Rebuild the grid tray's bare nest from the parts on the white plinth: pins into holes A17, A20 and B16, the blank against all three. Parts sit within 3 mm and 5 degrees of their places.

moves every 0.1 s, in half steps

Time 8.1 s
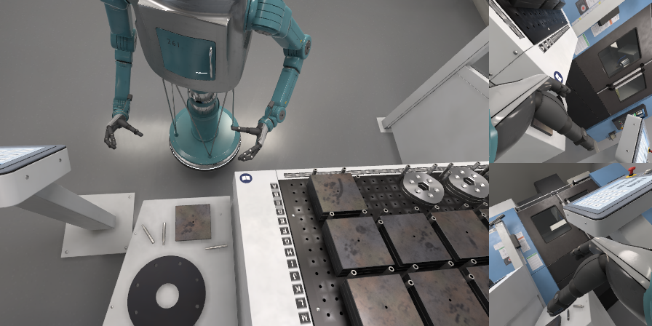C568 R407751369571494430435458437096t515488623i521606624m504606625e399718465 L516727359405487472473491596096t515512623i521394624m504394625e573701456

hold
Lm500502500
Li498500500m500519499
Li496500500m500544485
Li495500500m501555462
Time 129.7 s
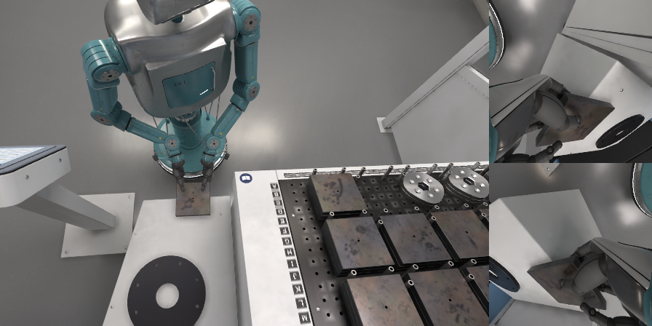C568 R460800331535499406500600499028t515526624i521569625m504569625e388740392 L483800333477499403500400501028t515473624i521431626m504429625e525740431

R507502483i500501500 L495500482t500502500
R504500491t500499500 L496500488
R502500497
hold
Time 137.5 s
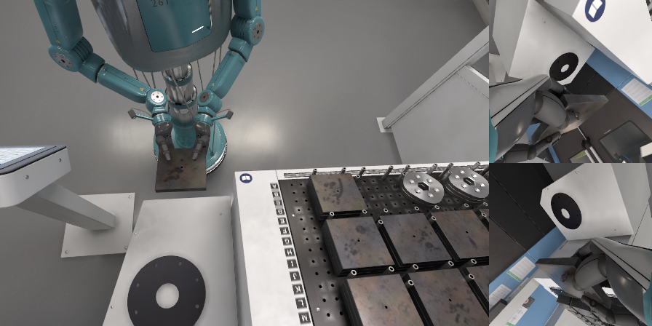C568 R459701328533456416511590457015t515537623i519566626m504567626e384671403 L480702329477456413507410543015t516466623i523436627m505435626e519669440

R502458501e504458498 L497456501e502450487
R502468501e504466498 L497466501e503460488
R502476501e504482498 L497474501e503474488
hold
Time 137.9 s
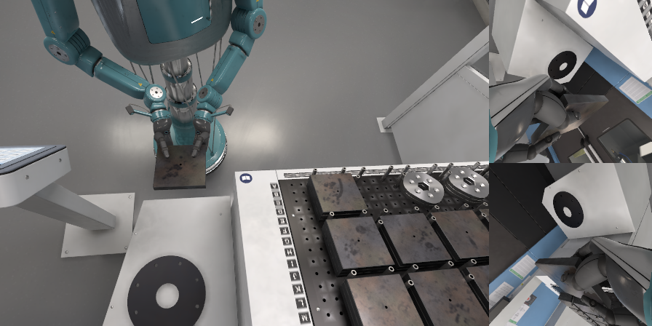C568 R459697328533456416511590457015t515537623i519566626m504567626e384664403 L480697329477457413507410543015t516466623i523436627m505435626e519661438

hold
L499488502
hold
hold
B500501500
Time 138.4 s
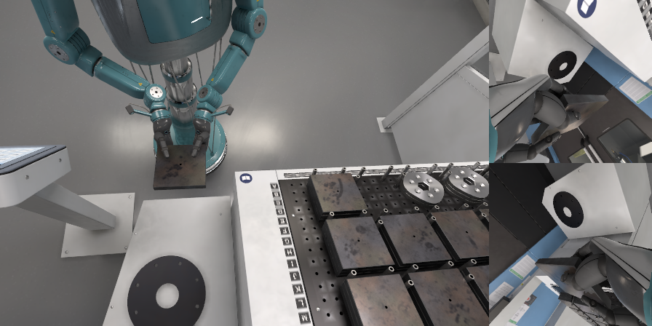C568 R459696328533456416511590457015t515537623i519566626m504567626e384664403 L480697329477457413507410543015t516466623i523436627m505435626e519661438

B501504499
B502509497
B504515494
B506522492
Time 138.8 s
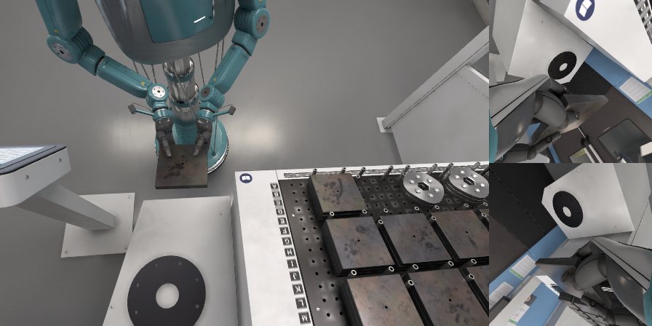C568 R461696329532456416511590457015t515537623i519566626m504567626e388664405 L482696330476457413507410543015t516466623i523436627m505435626e523661438

B507528491
B508533489
B510538486
B512543484
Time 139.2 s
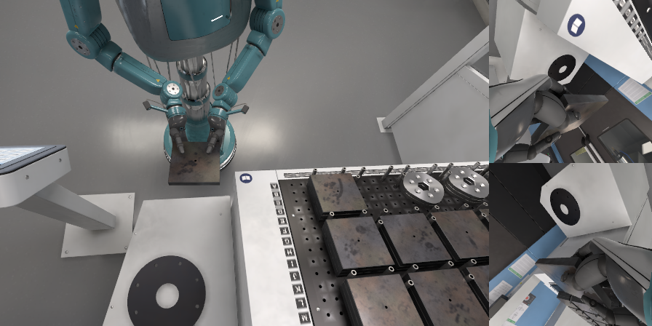C568 R472696332529456415509590457015t515537623i519566626m504567626e401664411 L492696333473457414508410543015t516466623i523436627m505435626e537661439

B513548483
B514553482
B515557481
B516560479
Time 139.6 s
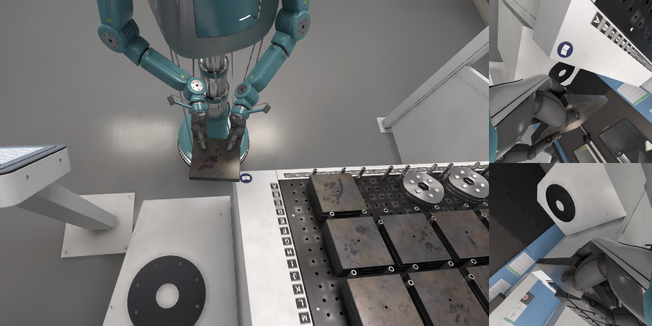C568 R489696337525456414507590456015t515537623i519566626m504567626e422664419 L509696336469457416511410542015t516466623i523436627m505435626e559661440

B517562478
B518565477
B519567476
B519569476
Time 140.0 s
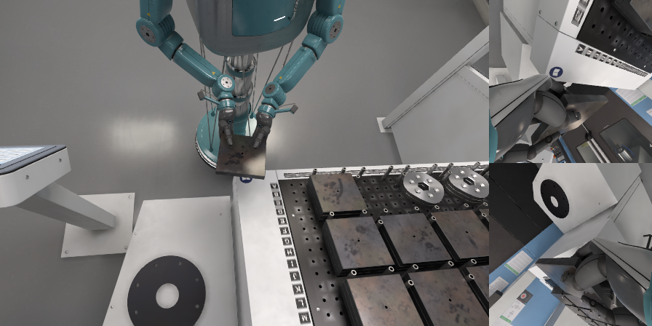C568 R510696341519456412504590456015t515537623i519566626m504567626e449664428 L531696339463457418514410542015t516466623i523436627m505435626e588661440

B519570476
B519570475
B519570475
B519570475
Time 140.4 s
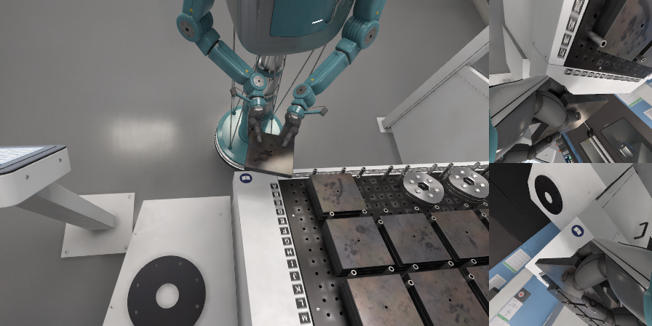C568 R534696345512456411500590456015t515537623i519566626m504567626e479664436 L554696341457456421517410540015t516466623i523436627m505435626e618661437

B519569476
B519567476
B518564477
B517562478
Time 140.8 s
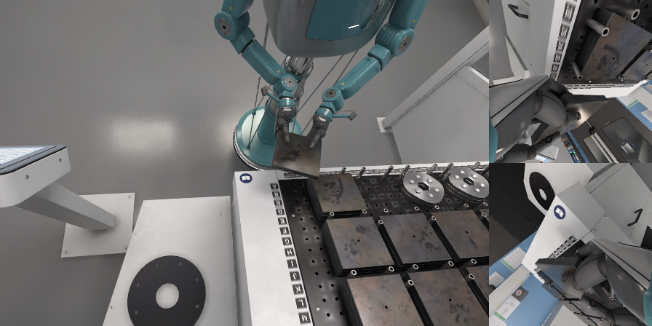C568 R556696346506456410497590456015t515537623i519566626m504567626e509664440 L576696340451456424520410539015t516466623i523436627m505435626e647661431

B515559480
B514555481
B514551482
B513547483
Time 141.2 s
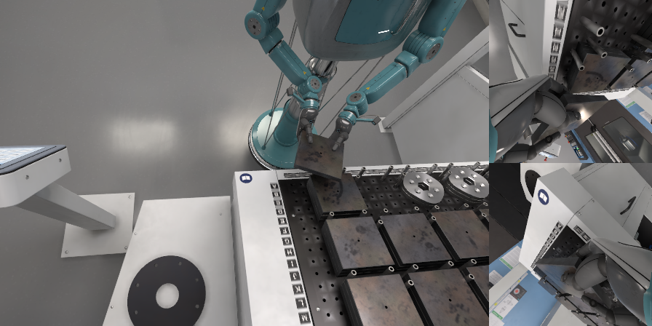C568 R575696346500456410494590456015t515537623i519566626m504567626e533664443 L595696339447456427522410538015t516466623i523436627m505435626e671661426

B511542485
B510537487
B508532489
B507526491
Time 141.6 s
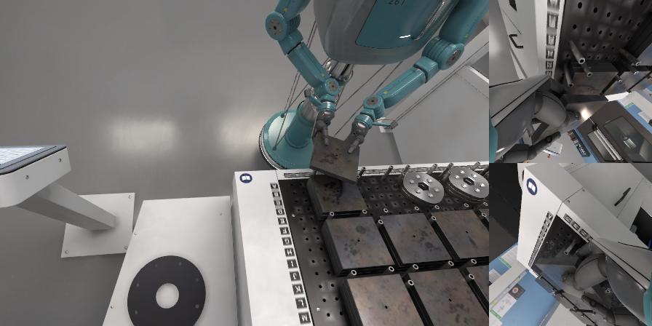C568 R587696345497456410493590456015t515537623i519566626m504567626e550664444 L606696338444456429523410537015t516466623i523436627m505435626e687661421

B505520493
B504514495
B502508497
hold
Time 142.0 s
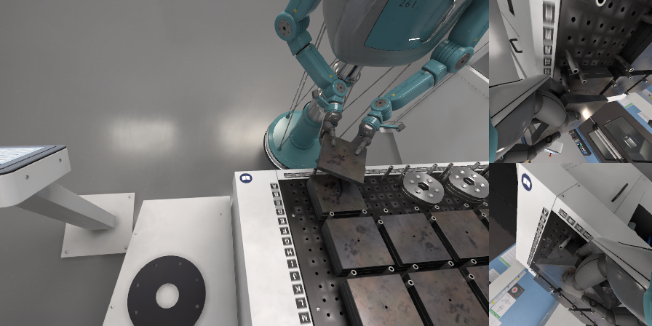C568 R593696344495456410492590457015t515537623i519566626m504567626e557664444 L612696337443456431524410537015t516466623i523436627m505435626e693661419

hold
R517486497500494500500 L516486501500494500500
R537480491500486500500 L538480501502486501500
R556474484500480500500 L559476501501480503500
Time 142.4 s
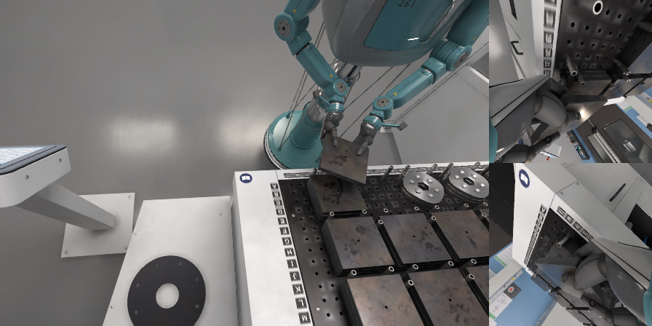C568 R596696343499458409494591458015t515537623i519566626m504567626e557664444 L615696336445459427522409536015t516465623i523436627m505435625e695662423

R563472481498476499500 L567472501499476502500
R564470480498474499500 L568470499497476501500
R562470478498474499500 L563468498497476501500
R563470477498476499500 L563466498499476502500
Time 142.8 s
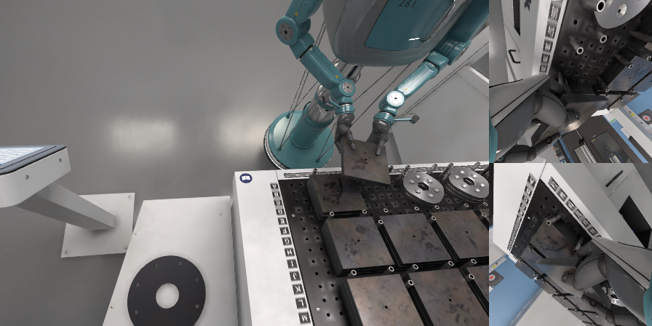C568 R609692339514460409501592460015t515537623i519566626m504567626e558665440 L630693336458460418515408537015t516465623i523436627m505435625e699665432

R565470478498476499500 L564466497499476502500
R566470476500474500500 L564468497499476502500
R562472474503476499500 L560468492501476503500
R548478467508482498500 L545476482508482503500
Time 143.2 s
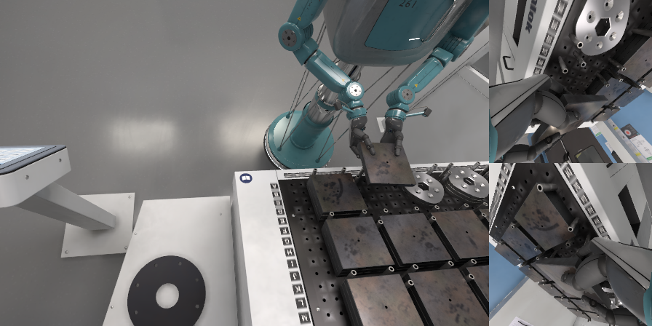C568 R623688334530463412507593463015t515537623i519567626m504567626e559665432 L644689334474463411509407536015t516465623i523436627m505435625e704665436

R534486463516488498500 L531482470513488502500
R516494460520494499500 L514490464518494502500
R508498462522496500500 L505496463519498503500
R503502466519498500500 L501500465518500502500
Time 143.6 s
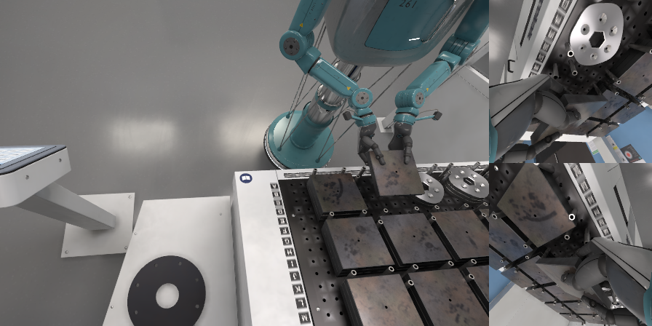C568 R628689326534477409509597479015t515537623i519567626m504567626e558663420 L649689327479477405508403522015t516465623i523436627m505435626e706663429

R504504469516498501500 L501504469515500503500
R503506473514500500500 L501504472515500503500
R502504475514500500500 L502504475513500502500
R502502479513500499500 L502500479511500502500
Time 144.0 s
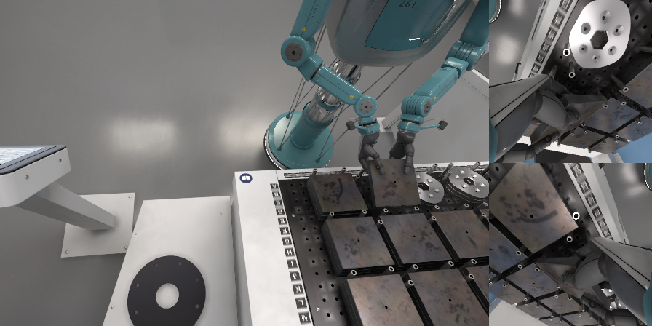C568 R629693320535490407507599492015t515537623i519567626m504567626e559660411 L649693321480491403509401508015t516465623i523436627m505435626e707660420

R501500484513500499500 L501500484511500502500
R502500487513500499500 L502498487512500503500
R500500488514500500500 L500498488513500502500
R502500487514500500500 L500500488513500502500
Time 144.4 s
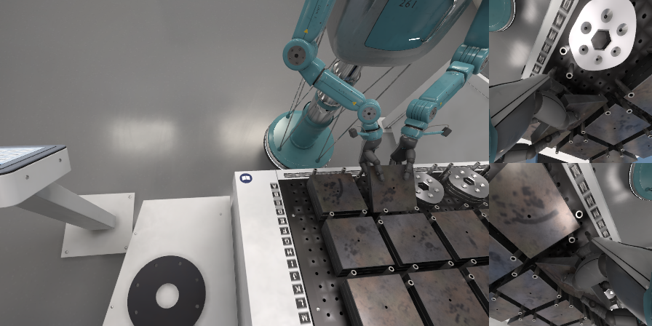C568 R629695316535500406507600503015t515537623i519567626m504567627e559657404 L650695318479500402510401497015t515465623i523436627m505435626e708657414

R500500488514500500500 L502500487515500503500
R502500487514500500500 L502500487515498503500
R502500487514500500500 L502500487513498502500
R500498488514500500500 L502500489512500503500
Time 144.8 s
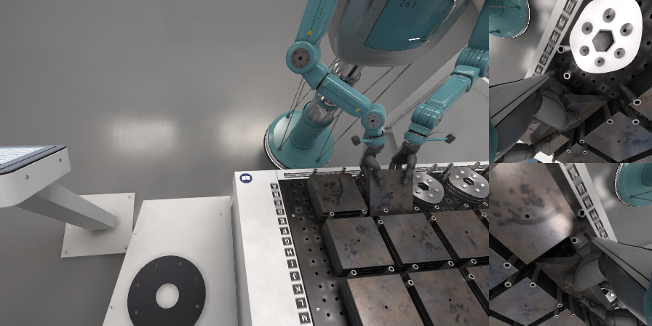C568 R629698313535515407505598518015t515537623i519567626m504567627e560654398 L650698314480515403511402483015t516465623i523436627m505434626e707654408

R501496491512500500500 L501498491508500503500
R501494496506500499500 L502494497503500502500
R503496499501502498500
R507496500497506501500
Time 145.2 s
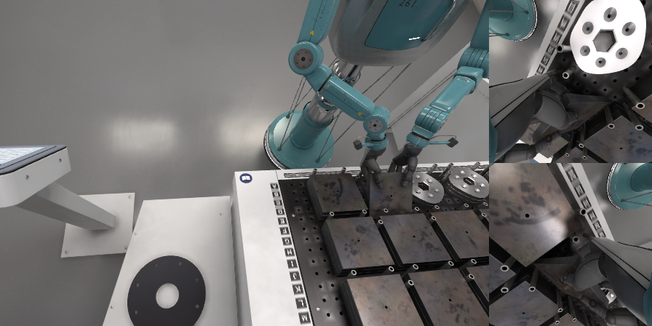C568 R629699312535521409505597524015t516538623i519567626m505567627e561652395 L650699313479520404512403477015t515465623i523436627m505434626e707652406

R514494500498508503500 L501494498
R521494502499510504500
R525494502499512504500
R528494501499512504500
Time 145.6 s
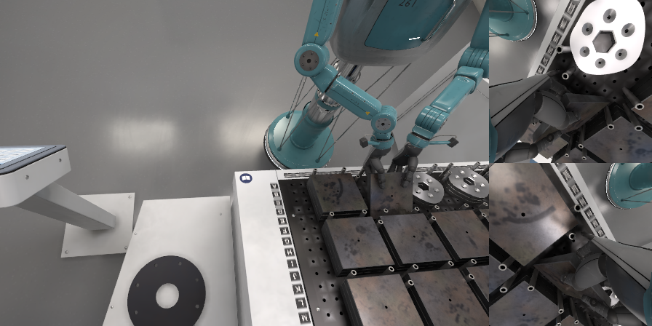C568 R632699312528523407502597525014t516538623i519567626m505567627e567652395 L650699314480521404512403477015t515465623i523436627m505435626e707653406

R526494500499512504500
R523494501499510504500
R522494500499508502500
R516494501497506501500
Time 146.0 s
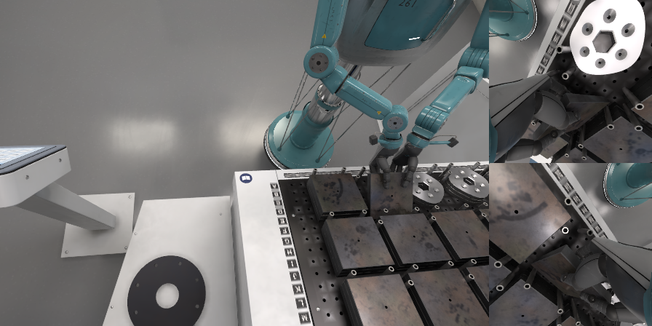C568 R635699312520525405500597526014t516538623i519567626m505567627e573652394 L650699314480520404512403477015t515465623i523436627m505435626e707653406

hold
R507494500498500499500
R506494499
hold
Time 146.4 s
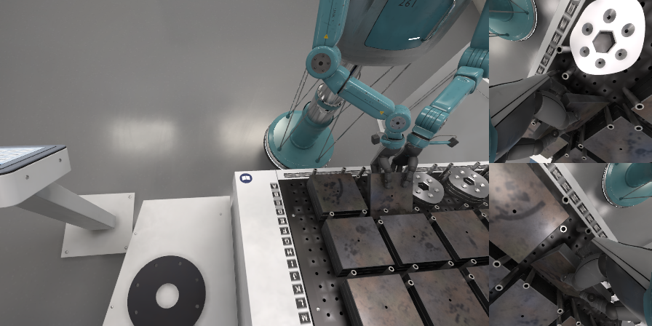C568 R636699312519526405500596526014t516538623i519567626m505567627e575652394 L650699313480520404512403477015t515465623i523436627m505435626e707653406

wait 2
L498500496497500501500t502480492i497518494m500509497
Lt499500500i500501500m500501500
Lt500501500i500499500m500499500
Lt500502500i501499500m500499500
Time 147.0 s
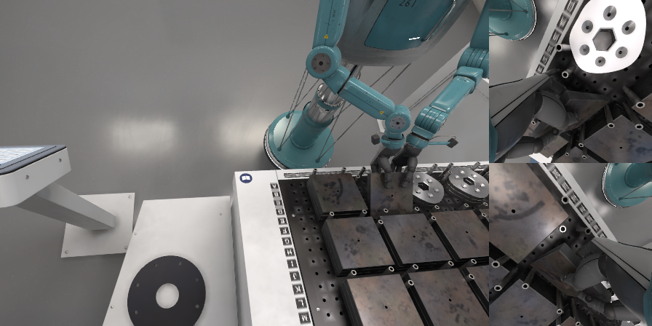C568 R636699312519526405500596526014t516538623i519567626m505567627e575652394 L650699313479520404512403478020t515465623i523431628m505430627e706652405

Lt500503500i500501499m500500499
Lt500504500i500501499m500501499
Rt504536479 L503502502t500509501i499497498m500497498
Li498499498m499498498
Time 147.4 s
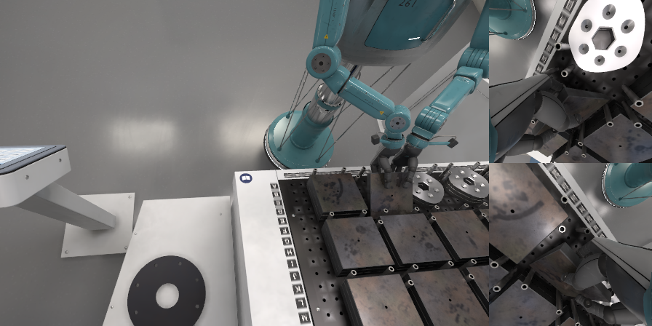C568 R636699312519526405500596527014t516539623i519567626m505568627e575652394 L650698313479519404512403478032t515472624i523426626m505425626e706652405

Lt500507501i497501498
Li497505498
L506498513i498506498m499503499
L510486528i499506498
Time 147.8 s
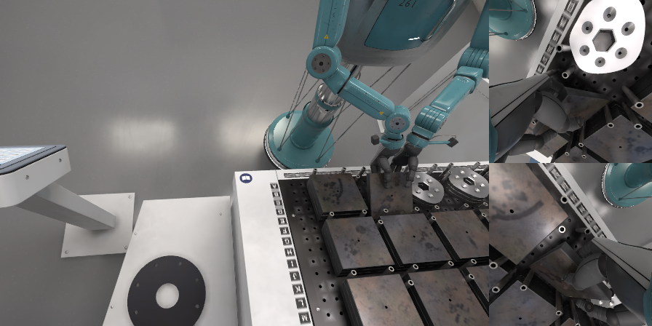C568 R636700312519526405500596527014t516540623i519568626m505569627e575652394 L650698314479519404512403478036t515477624i520426625m504424625e707653406

L514476540i500506499m500503499
L514470548i500507499
L519466551i500508500
L525460553m500504500
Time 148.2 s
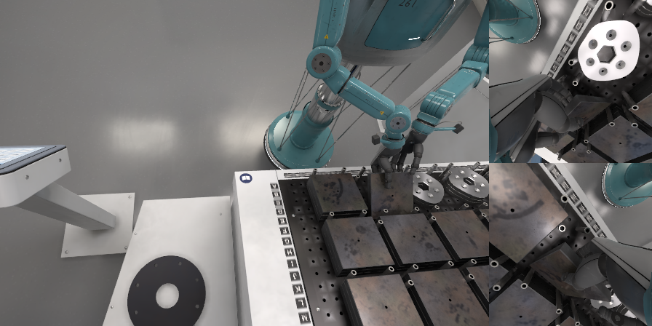C568 R636699312520526405501596527014t516539623i519568626m504569627e575652394 L654693324479520404512403477037t515477624i520426625m504424625e714654411

R500496500496504499500 L538452551i500509499
R499504502493508503500 L556444549i501511499e562492536
R500504500491510503500 L569444552i501502500
R501500498488512504500 L572444554i501496501m500501501
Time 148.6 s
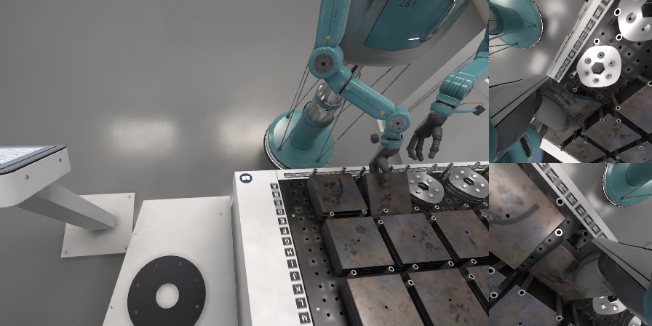C568 R636702313514525404499597525013t515543621i519571627m504572628e577653395 L665681334479519404512403478031t515477624i521434625m504428625e727652419

R500502500489510502500 L568452561
R501506503491510503500 L560468576m500501500
R502510504496508502500 L547488588
R504510508499504502500t505529483 L533506598
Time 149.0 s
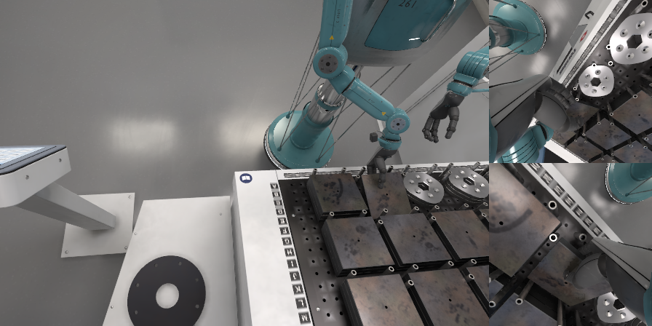C568 R635706314508522403498598522013t515544621i519571627m504572628e581654397 L676675349479519404512403478032t515477624i521430625m504429625e742646429

R505512511503500499500 L523518604
R504518512507500500500 L520524604e530482582
R502520511512500500500 L517522597
R501520510513500502500t506533481 L516520589
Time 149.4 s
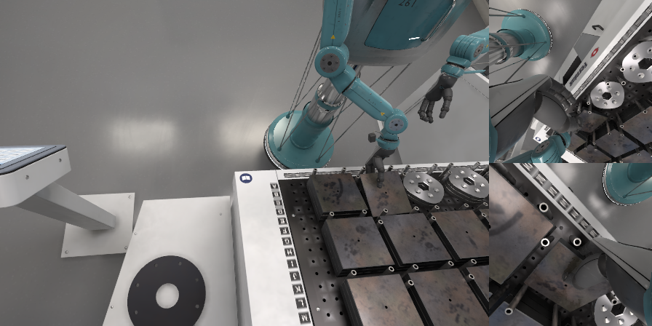C568 R636710316508525403498597525013t515539623i519567626m504568628e582654398 L680680370479519404512403478032t515477624i521430625m504429625e749642446

R498522511515500503500t506534480i501467487m500479491 L512518573
R495522511515502503500 L509514556
R495524511513502502500t507538478i501470488m500483492 L505508537
R497522512513500502500
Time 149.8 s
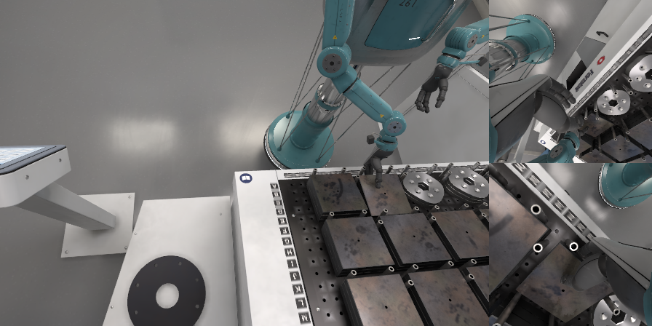C568 R636714317508528404499596528016t514534624i519565625m503564627e584654398 L682682381480519404512403478032t515477624i521430625m504429625e753638454

R495522511517500504500t503523491i501486496m501492497 L501502503
R495516511t500502500i499501501m500501501
Rt500503500i499502501m500503501
Rt500503499i499500500m500504500
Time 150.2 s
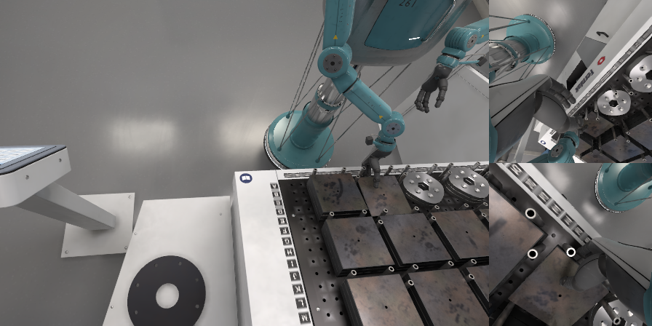C568 R636716319507533406498594533023t514531625i519571626m503565628e584654398 L682682381480519404512403478032t515477624i521430625m504429625e753638455

Rt500502499i499498499m500504499
R498502499504500501500t500500499i499498499m500504499
Rm500504499
Rm500505499
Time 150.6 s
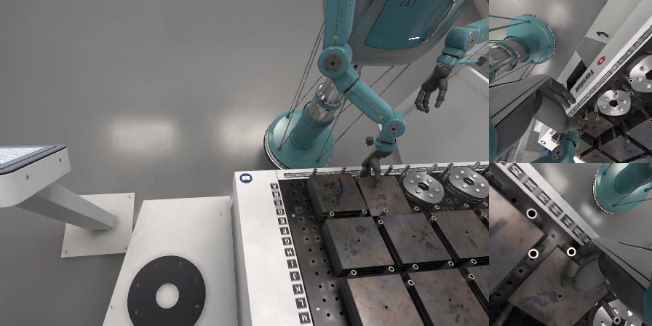C568 R636716319507535407498594535024t514530624i518573625m503567627e584654397 L682682381480519404512403478032t515477624i521430625m504429625e753638455

R499504502t501500499i499497499
R498506506502500501500i499496499m500505500
R497508512503500502500m500506500
R497510515t501502500i503497500m501497498
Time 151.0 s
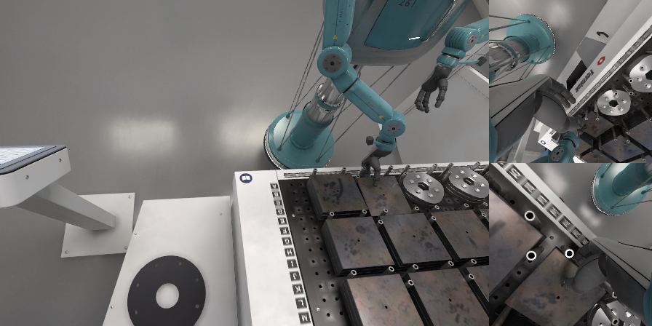C568 R636717320507537407497593537025t514531623i517572625m503569627e584654397 L682682381480519404512403478032t515477624i521430625m504429625e753638455

R497510515502500501500t502510498i503492499m501493497
R497510515502500501500t503518494i503487497m501490496
R496508514502500501500t502520494i501487497m500490496
R497508512t502515495i500491498m500492496
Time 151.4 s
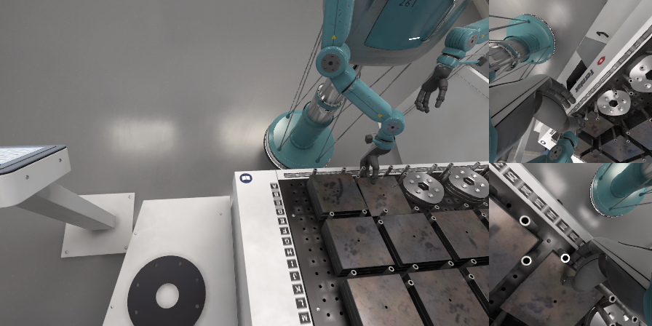C568 R635718322508538408497592538019t515534623i521569625m504567627e583655398 L682682380480519404512403478032t515477624i521430625m504429625e753638455

R497508512t501510497i500493498m500493496
R497510515t501506499i500495499m501494497
R497510515t501503499i500497499m501495497
R498508513t501502500i499499500
